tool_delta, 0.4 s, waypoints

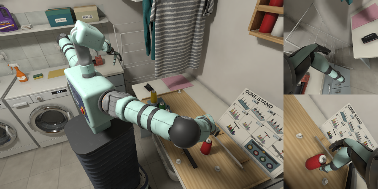R 333 712 529, 0 100 0, 88 0 48, 60, tips 13 3 105, 20 76 106, 5 76 106. L -244 571 1247, 0 100 0, -54 0 -84, 81, tips 13 10 103, 18 -89 104, 3 -90 105. Base. Camera 861, -3 60 80, 100 6 0

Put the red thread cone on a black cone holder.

R498499551500500500501t500500500i500501500m500501500 L500500500500500500500t500500500
